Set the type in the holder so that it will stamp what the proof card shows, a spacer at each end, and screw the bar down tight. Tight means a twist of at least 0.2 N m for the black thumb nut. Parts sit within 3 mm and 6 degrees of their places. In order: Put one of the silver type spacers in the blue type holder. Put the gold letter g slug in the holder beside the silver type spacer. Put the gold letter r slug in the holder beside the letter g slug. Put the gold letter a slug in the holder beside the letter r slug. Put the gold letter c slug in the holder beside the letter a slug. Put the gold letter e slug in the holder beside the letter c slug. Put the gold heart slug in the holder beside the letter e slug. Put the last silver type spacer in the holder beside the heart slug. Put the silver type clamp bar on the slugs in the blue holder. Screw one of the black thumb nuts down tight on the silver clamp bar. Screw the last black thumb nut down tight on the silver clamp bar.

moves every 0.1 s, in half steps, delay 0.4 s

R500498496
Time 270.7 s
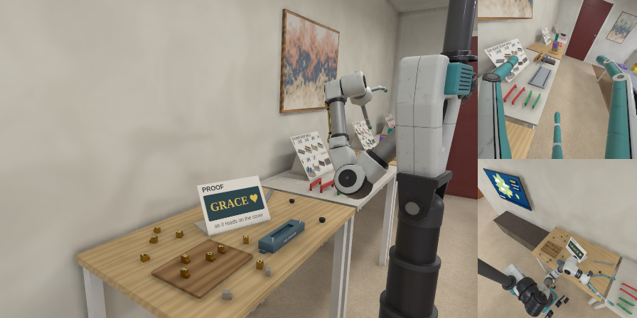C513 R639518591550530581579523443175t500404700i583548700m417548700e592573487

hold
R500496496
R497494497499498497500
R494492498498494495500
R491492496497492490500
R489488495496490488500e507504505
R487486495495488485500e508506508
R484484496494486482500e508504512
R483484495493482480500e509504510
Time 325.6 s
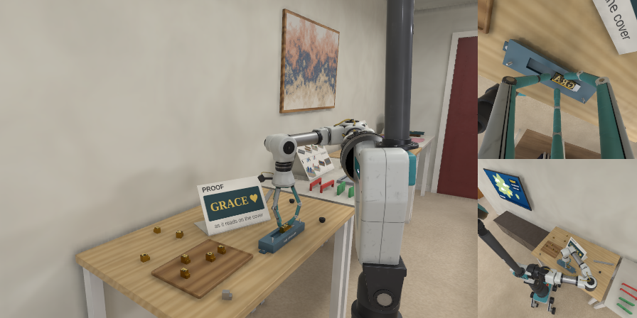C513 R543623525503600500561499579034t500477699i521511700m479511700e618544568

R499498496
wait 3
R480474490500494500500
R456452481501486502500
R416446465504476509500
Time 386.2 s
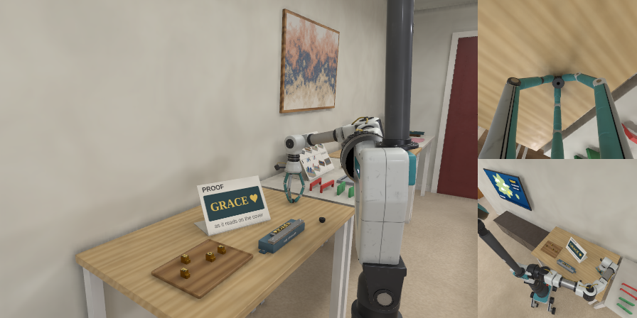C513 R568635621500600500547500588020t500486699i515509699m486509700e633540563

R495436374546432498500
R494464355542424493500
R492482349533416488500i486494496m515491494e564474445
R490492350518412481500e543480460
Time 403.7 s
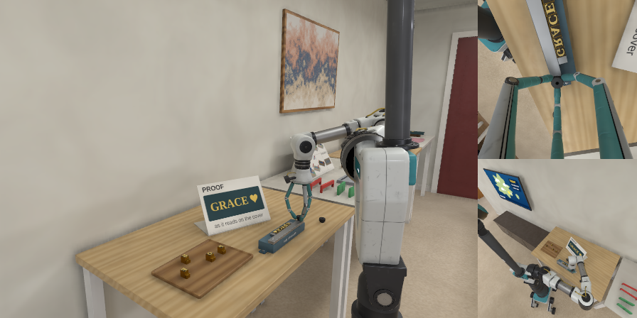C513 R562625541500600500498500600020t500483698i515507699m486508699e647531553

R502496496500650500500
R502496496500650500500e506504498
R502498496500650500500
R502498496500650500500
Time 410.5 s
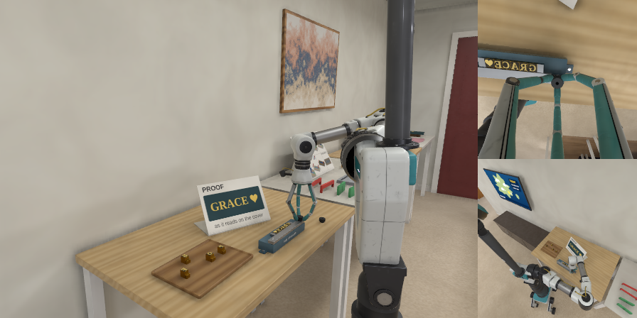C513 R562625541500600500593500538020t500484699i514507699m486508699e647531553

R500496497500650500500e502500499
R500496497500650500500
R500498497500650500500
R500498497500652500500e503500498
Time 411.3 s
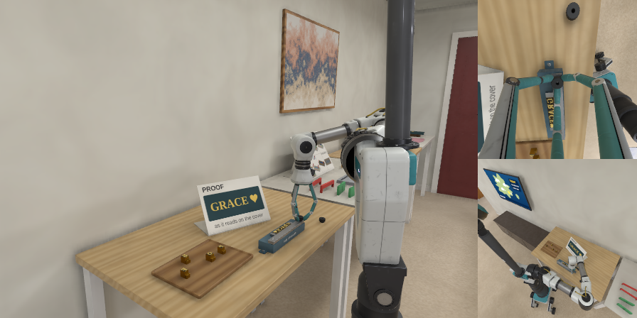C513 R562625541500600500522500402020t500484699i514508699m485508699e647531553

R500498497500628500500t500505499i492498498m507495498e503500498
R499496498500586500500t500499500i500499500m500500501
R499496498500546500500i501500500m499500500
Rt500498500i501501500m499500500
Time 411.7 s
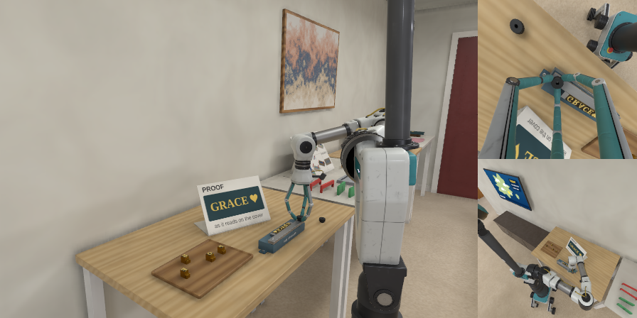C513 R562625541500600500439500421020t500484699i514508699m485508699e647531553

R500498497i501502499m498501499
Rt500498500m497501500
Rt500498500i502502500m498501500
Ri501501500
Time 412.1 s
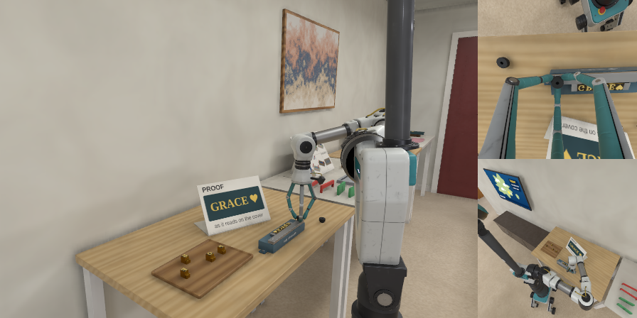C513 R562625541500600500406500467023t500483699i516508700m485509700e647531553

R500498497500492500500t500498500i502501500m499501500
R500498497500452500500
R500498497500404500500i501501500e503500498
R500498497500370500500t500499500
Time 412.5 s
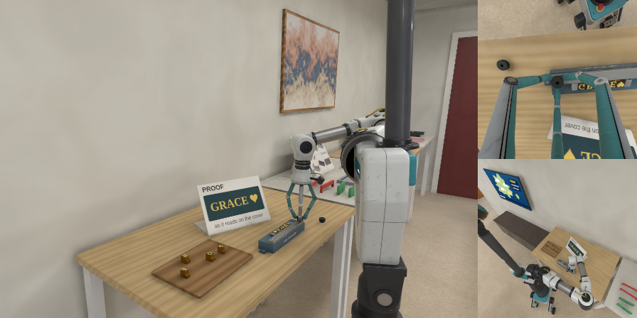C513 R562625541500600500405500470028t500480699i518510699m482510699e647531553

R500498497500354500500
R500498497500350500500e503502498
R500496497502348499500
R502496499502348499500
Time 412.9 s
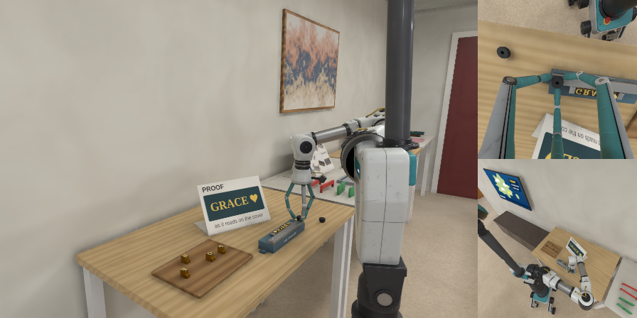C513 R562625541500600500419500441031t500478699i519511699m481511699e647531553

R500496497500348500500e503500498
R500498497500350500500
R500498497500350500500e503504498
R500498497500348500500
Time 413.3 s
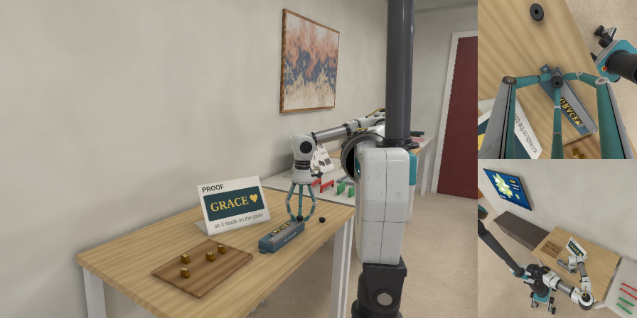C513 R562625541500600500493500400032t500478699i519511699m481511699e647531553

R500498497500348500500
R500498497500348500500e508500497
R500498497500348500500
R500498497500348500500
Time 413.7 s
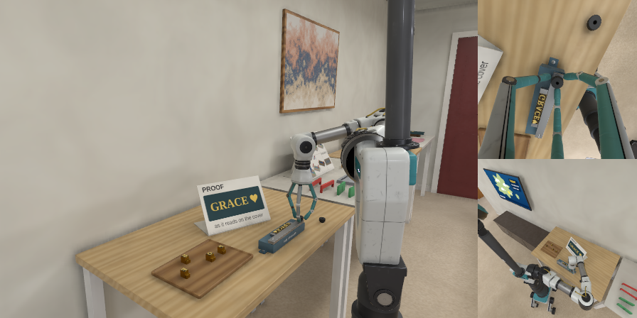C513 R562625541500600500572500430032t500478699i519511699m481511699e647531553

R500498497500348500500e503500498
R500498497500348500500
R500498497500348500500e506504498
R500496497500348500500
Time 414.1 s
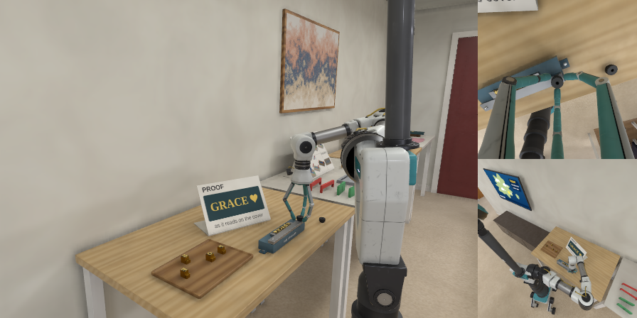C513 R562625541500600500599500511032t500478699i519511699m481511699e647531553

R500496497500350500500
R500496497500350500500e505500496
R500498497500348500500
R502498499500348500500
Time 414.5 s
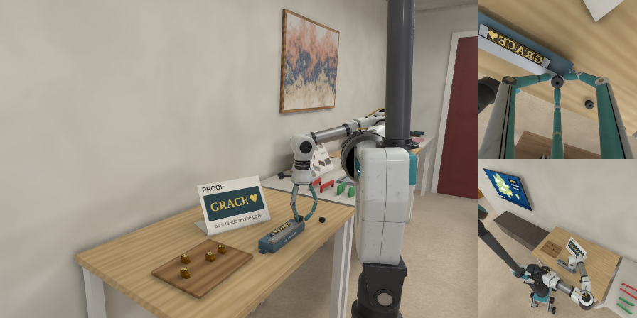C513 R562625541500600500555500584032t500478699i519511699m481511699e647531554

R502498499500348500500t500502500i498499500m502499500e505500496
R500498497500348500500t500504500i496498500m504498500
R500498497500356500500t500504500m504498500
R500498497500398500500t500504500i497498500m504498500
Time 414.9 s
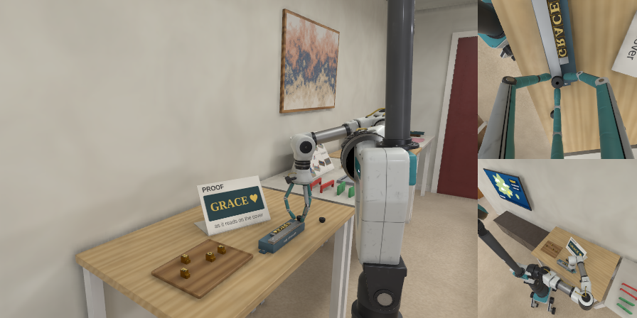C513 R562625541500600500471500596032t500478699i519511699m481511699e647531554

R500498497500452500500t500501500i500499500m501500500e503504498
R500498497500528500500t500506498i492495497m509495497
R500498497500590500500t500513495i483490493m518490492
R500498497500630500500t500515494i480489492m521488491e503500498
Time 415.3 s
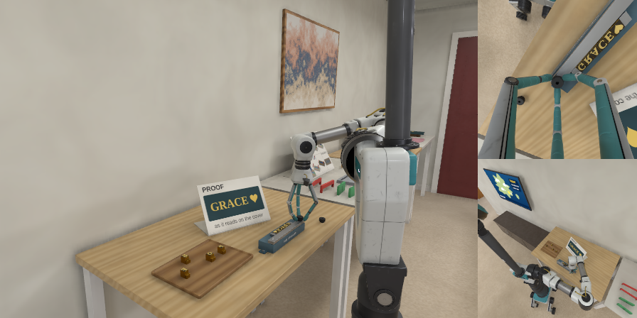C513 R562625541500600500409500541024t500482699i516510699m484509700e647531553

R500496497500646500500t500514495i480491492m519488492
R500496497500650500500t500514495i478492492m519486491e503502498
R500496497500652500500t500516495i476491491m521484490
R500496497500654500500e503502498
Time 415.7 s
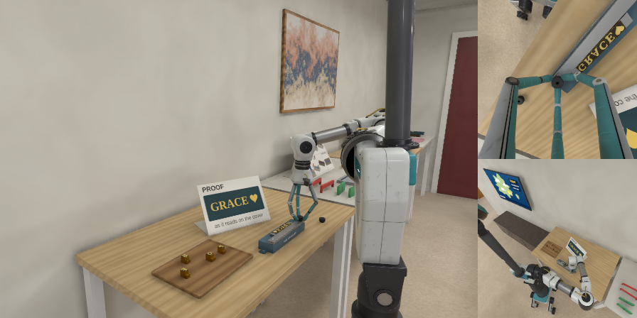C513 R562625541500600500417500556020t500484698i515507698m487509699e647531553

R502496499501654502500i476491491
R502496499500652500500m522485490
R502496499500652500500e505500496
R500496497500652500500
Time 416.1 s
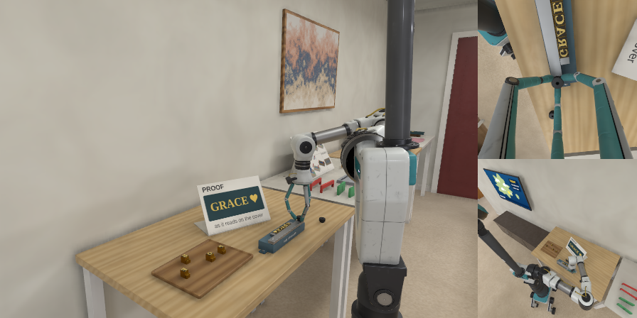C513 R562626541500600500489500599019t500484698i514507698m487508699e647531553

R502496496500652500500i476492491
R502496496500652500500e505498496
R502496496500652500500
R502496496500654500500e503504498
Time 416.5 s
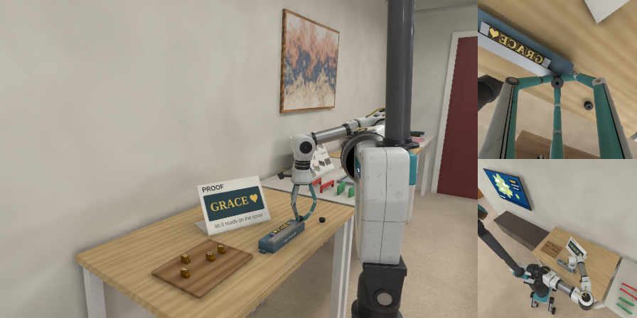C513 R562626541500600500570500572019t500484698i514507698m486508699e647531553

R502496496500650500500
R502496496500634500500i476493491m522485490
R500496497500614500500e503500498
R500496497500598500500
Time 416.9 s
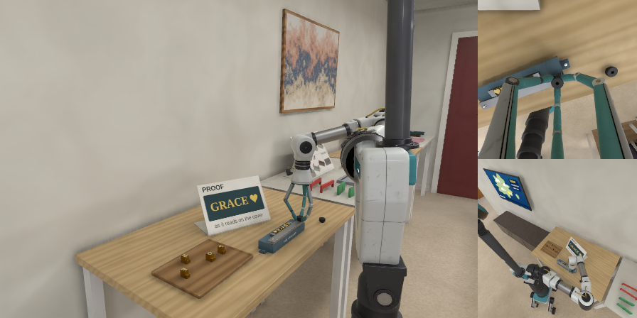C513 R562626541500600500600500492019t500484698i514507698m486508699e647531553

R500496497500592500500
R500496497500590500500
R500496497500592500500i475494491m522484490e503502498
R502496496500592500500
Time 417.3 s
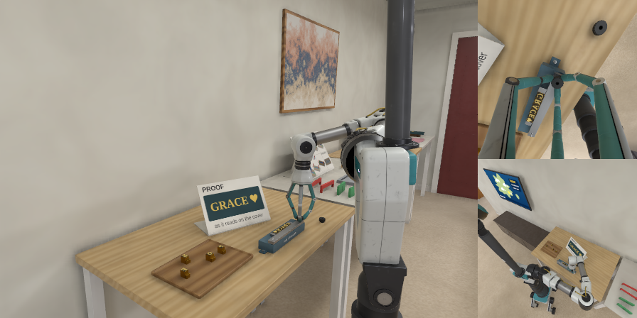C513 R562626541500600500567500426019t500484698i514507698m486508699e648531553

R502496496500592500500i473496491m520482490
R502496496500590500500
R500496497500590500500t500515495i472499490m519479490e503502498
R500496497500590500500
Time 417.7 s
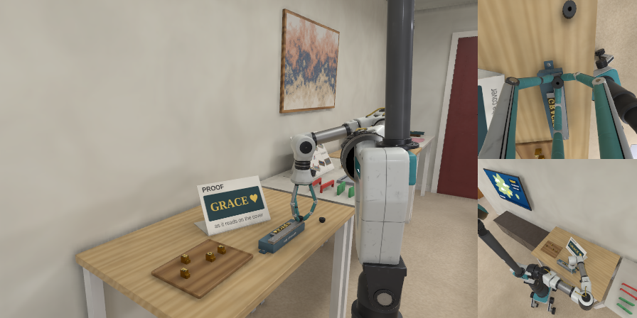C513 R562626541500600500521500402019t500485698i515506699m487510699e647531553

R500496497500592500500i471501490m517476490
R502496496500592500500i473497490m514475490
R502496496500588500500m513473490e503500498
R502496496500564500500
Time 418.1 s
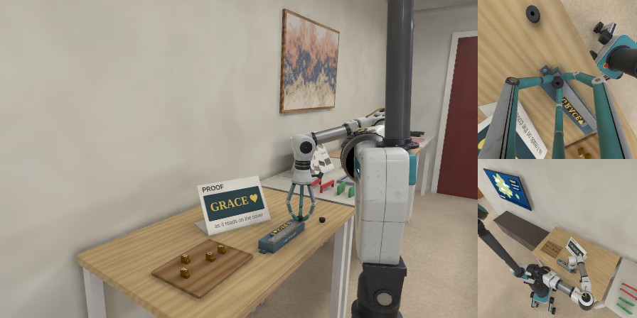C513 R562626541500600500469500405019t500485698i515506698m490512699e648531553

Ri473499491m512471490
Rt500517494i476502492m512470489
hold
hold
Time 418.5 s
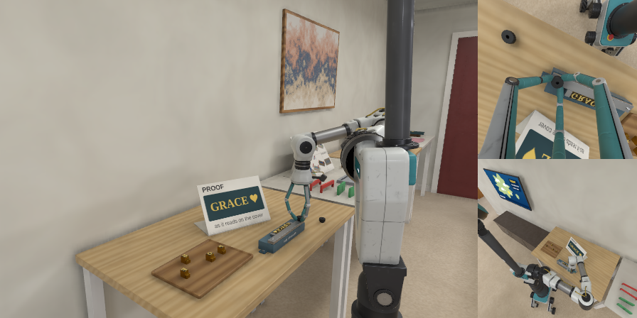C513 R562626540500600500427500432018t500484698i512506698m490513699e647531553

Rt500513496i483502495m514482493
R500494503t500504499i494501499m503492498
Rt500499500i501500500m499500500
R498492501t500498500i500501500m498499500
Rt500498500i500501499m498499500
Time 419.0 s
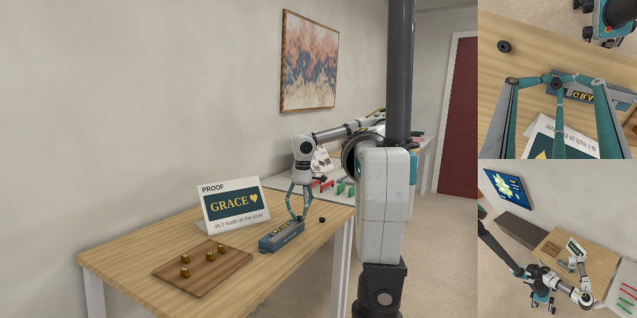C513 R562626540500600500421500439018t500484698i511506698m490513699e647531553

Rt500498500i500501499m497499500
R500492500t500494500i505504499m493501500
R499486498i506505500m490500500
R500476497i506505501m493499500
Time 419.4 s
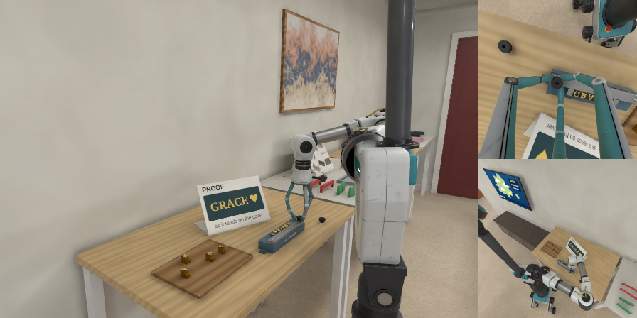C513 R562625540500600500421500439023t500482699i515507699m489516699e648531553

R502472496t500498501m496498501
R502476496i501501501m499498500
hold
Rm500499500
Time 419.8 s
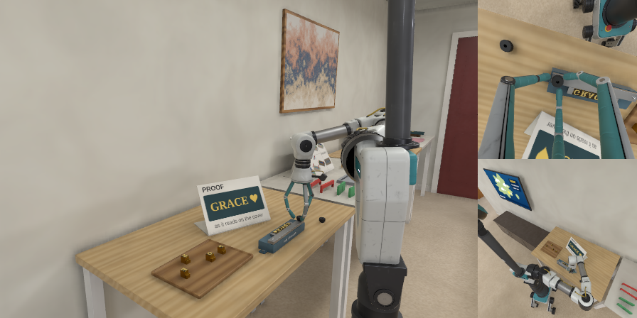C513 R562624541500600500421500439035t500476699i520511698m480515699e648531553

hold
hold
R516488508503470500500
R533480520504438499500e544490465
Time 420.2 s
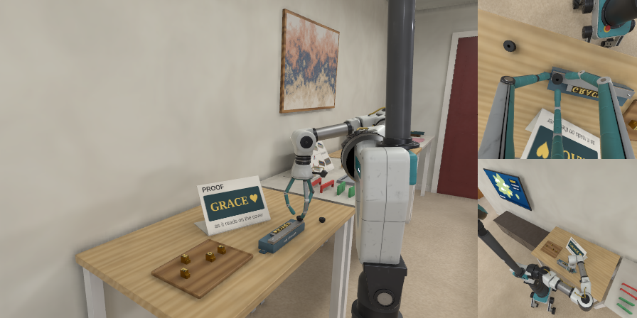C513 R562621541500600500421500439038t500475700i522513699m478513699e649530552

R543480528507410500500e557488452
R546486528507398500500e557490450
R543492528509394498500e553490450
R542494526510392497500e547490452
R540496523511392494500e545492456
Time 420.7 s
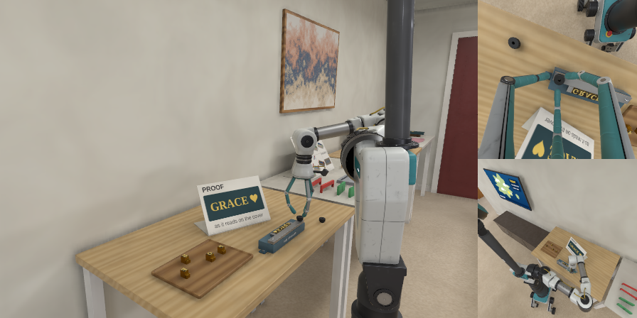C513 R564619542500600501430500429038t500475700i522513699m478513700e651529550

R537498522510390493500e537492460
R534498522508390491500e532494463
R532498523508390491500e530494463
R534500522507390490500e525494466
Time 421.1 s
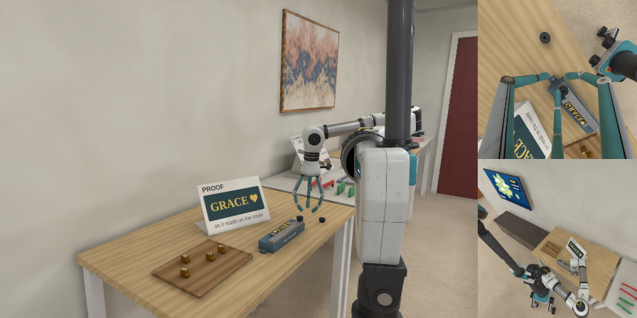C513 R572618548498600505482505402038t500475700i522513699m478513700e660528542

R534502522506390488500e526494468
R534506522505390486500e520494473
R532508523503390488500e518498474
R534514525499392488500e516500478
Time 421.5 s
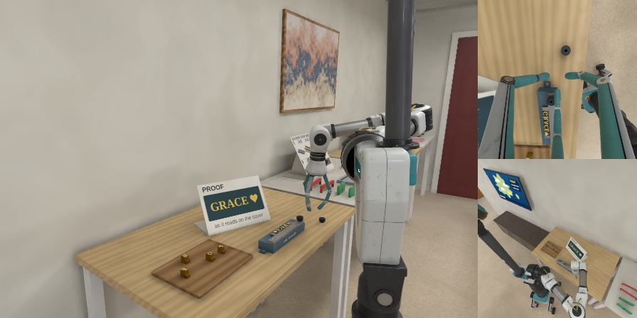C513 R578618552498600509544509411038t500475700i522513699m478513700e666527536

R532518523496392488500e512504486
R531528524492392489500e506508495
R527536522488392491500e501512504
R520550517488400494500e492518513
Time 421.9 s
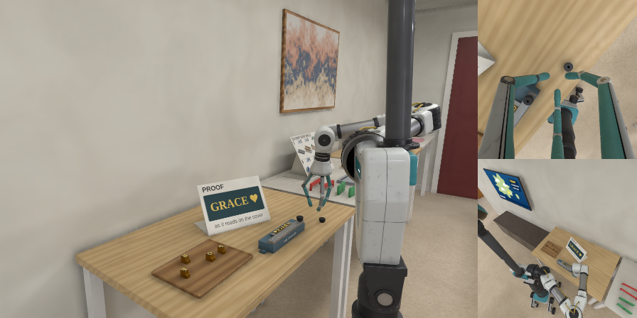C513 R583619556499599511589506455038t500475700i522513699m478513700e669525531

R513556510489414496500e490518520
R506542505493442498500
R503522500
hold
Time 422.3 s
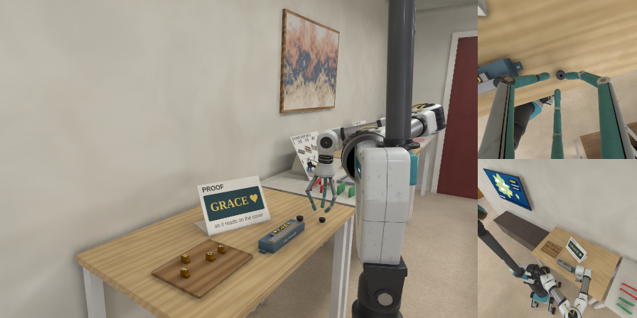C513 R589623560499600506599500516038t500475700i522513699m478513700e671526529

hold
hold
hold
hold
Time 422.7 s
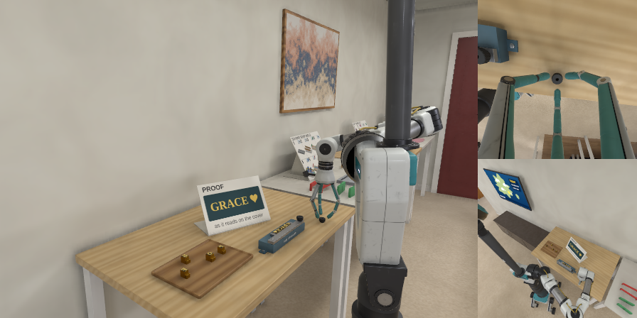C513 R591631562500600500585500552038t500475700i522513699m478513700e669528532

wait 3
R499506498
R499514498
R499522498500498500500
R499522498
R499516498
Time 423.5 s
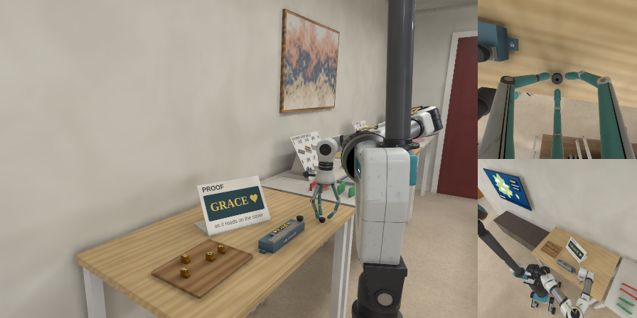C513 R591631562500600501585500553038t500475700i522513699m478513700e669528531

hold
hold
Rt500503500i498499500m502498500
Rt500508500i493496500m507496500
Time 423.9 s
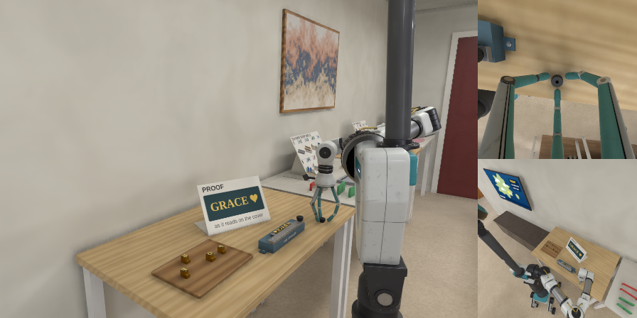C513 R591635562500600500585500553038t500475700i522513699m478513700e669529533

Rt500501500i499499500m502499500
Rt500505498i493496498m507496498
Rt500503500i498499500m502499500
Ri497498501m503498501
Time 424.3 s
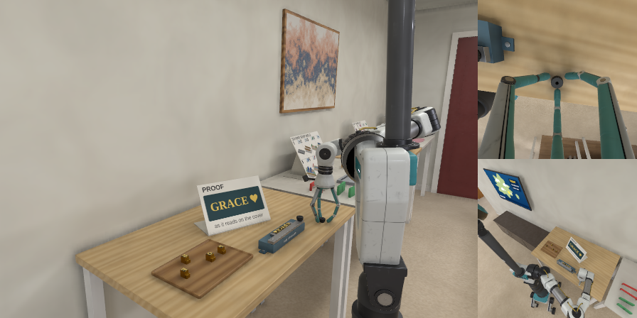C513 R590636562500600500584500554035t500477700i521512699m479512699e668529533

Rt500498501i501500501m500500501
Rt500503498i495497498m505497498
Rt500507497i490494496m510494496
Rt500509497i488493495m512493495
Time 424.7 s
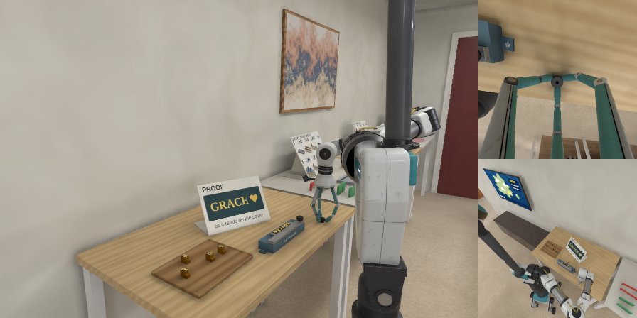C513 R590636562500600500584500554024t500482699i516509699m485509699e668529533

hold
hold
R498466497500496500500
R494432492500486500500e512492483
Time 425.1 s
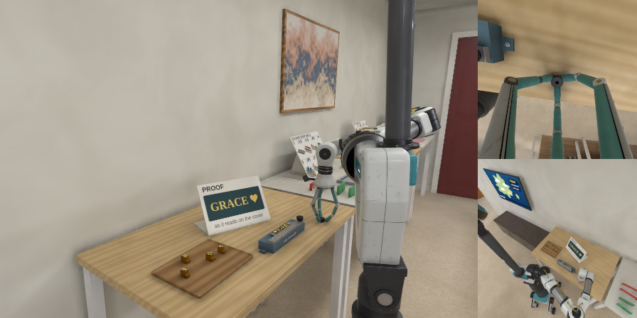C513 R590636562500600500584500554021t500482698i514508699m486508699e668529533

R479402476507460500500e513486480
R461396452514432499500e505488486
R441414432514408499500e490492507
R427440420510396497500e472500533
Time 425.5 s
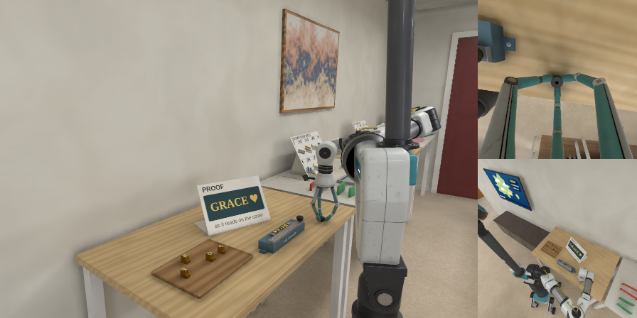C513 R590633562500600500584500555020t500482698i514508698m487508699e668529533

R423468418502392496500e455510556
R423484420495390494500e442518573
R425494423490390493500e428522581
R426496425488390491500e420526587
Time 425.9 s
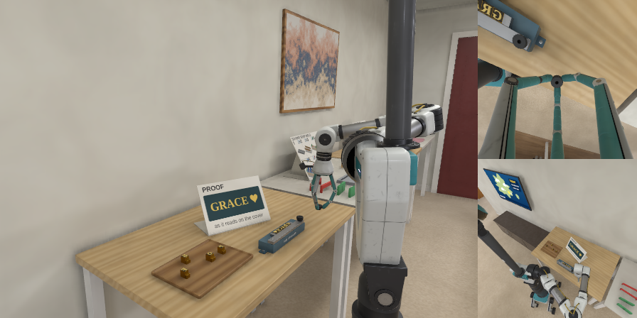C513 R584618554499600507557495582020t500482698i514508698m487508698e670526530

R428498427491390494500e414530582
R429498426495390496500e409534578
R431498424496390498500e401534574
R430498423497390500500e386540571
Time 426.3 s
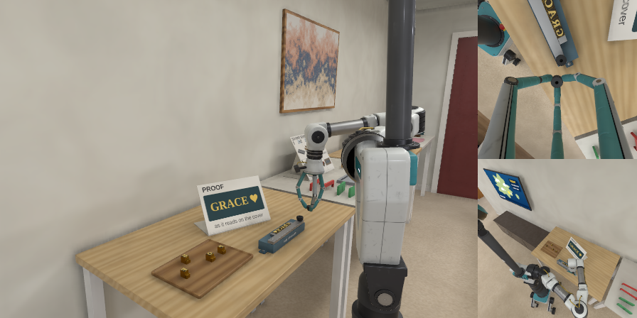C513 R571615541499600504496496600020t500482698i514508698m487508698e661528541

R428498421500390500500i491493496
R426498421500388500500
R422498416500388500500
R419500411500390500500
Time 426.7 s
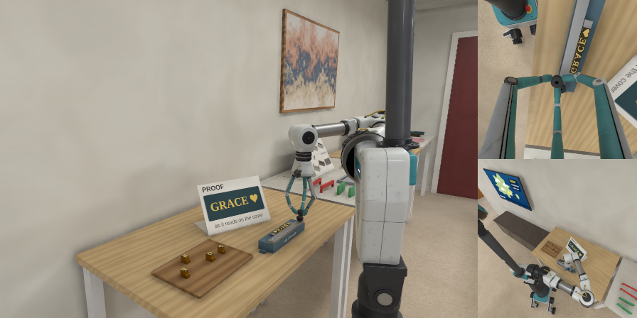C513 R559615529500600500437500577020t500482698i514508698m487508698e645534556

R415504406500396500500
R418512407500404500500
R431526422498426501500e360546497
R451538444500448503500
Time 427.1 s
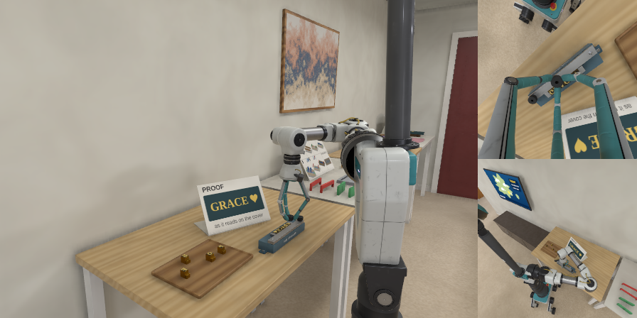C513 R546615516500600500403500523020t500482698i514508698m487508698e620542568

R476532468500472503500
R491518484
R498506494500496500500m509493496
hold
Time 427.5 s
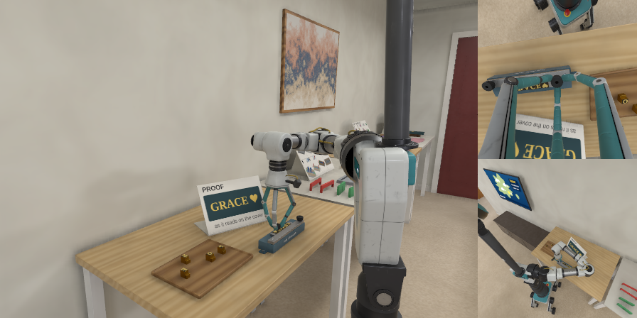C513 R533618502501600500404501471020t500482698i514508698m487508698e589553571

hold
hold
hold
hold
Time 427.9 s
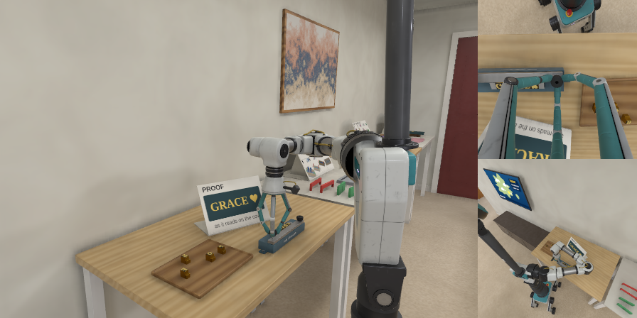C513 R530622500500600500407500463020t500482698i514508698m487507698e583556570

R505498496
hold
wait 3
R499502496500478500500
R498506497500460500500
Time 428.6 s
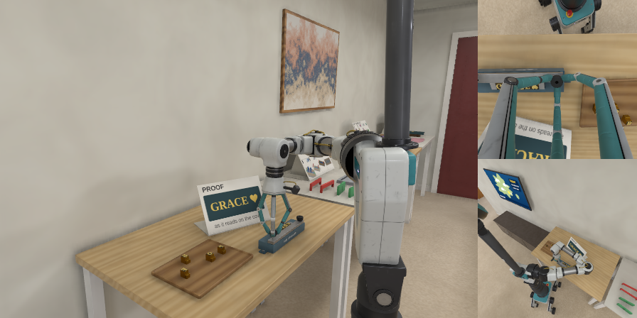C513 R531622500500600500407500463020t500482698i514508698m487507698e583556570

R498508497500462500500
R500508497
R500508497
R500506497
R500504497
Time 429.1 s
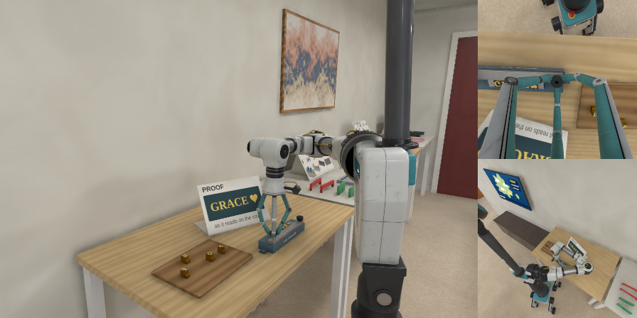C513 R531622499500600500411500454020t500482698i514508698m487507698e582556570

hold
hold
hold
R503498498501546502500
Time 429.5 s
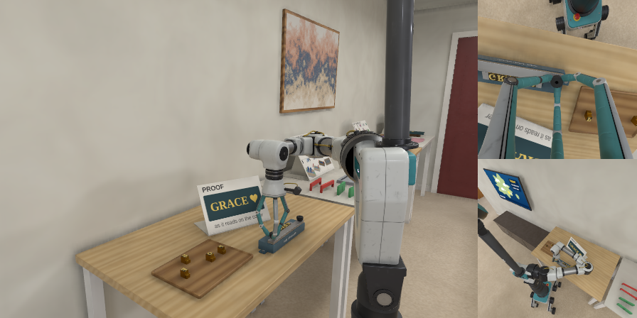C513 R530624500500600500416500446020t500482698i514508698m487507698e582557570

R503498498500590500500
R503498498500626500500
R502498496500638500500
R502498496500642500500e508496501
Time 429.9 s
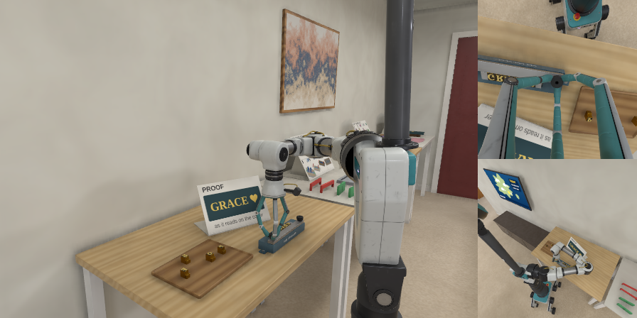C513 R530625500500600500415500447020t500482698i514508698m486508698e582557570

R502498496500642500500
R502498496500642500500
R504498495500642500500
R502498496500642500500
